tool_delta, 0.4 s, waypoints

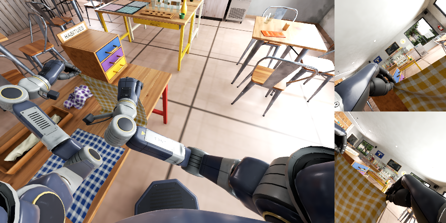R -149 366 375, -3 71 70, -4 -70 71, 0, tips 15 48 124, 23 54 127, 3 46 125, -13 47 122, -28 49 109. L -422 368 480, 16 71 68, -16 70 -69, 0, tips 16 -50 123, 25 -55 126, 4 -46 123, -12 -43 120, -28 -49 109. Base. Head -6 54. Camera 661, 0 81 58, 100 0 0

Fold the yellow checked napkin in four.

R485499545505500500500t504527486i496478490m502493495r500500500l500500500 L504498548496500501500t502479489i495516493m501503498r500500500l500500500 B500500500
